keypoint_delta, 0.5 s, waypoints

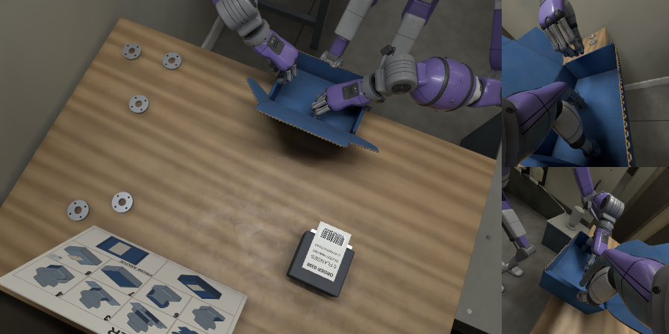R 67 891 530, 0 100 0, 91 0 -42, 9, tips 16 34 125, 21 57 125, 4 58 125, -12 57 122. L 216 975 468, -2 100 4, 100 2 8, 78, tips 15 1 125, 21 -89 126, 4 -95 125, -13 -94 122. Base. Camera 1792, -1 96 29, 100 1 0

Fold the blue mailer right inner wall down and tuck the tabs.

R497504503502501499493501503t499504500i500499500m500499500r500500500 L501511499486500502516501504t500492501i500499500m501503501r500500500
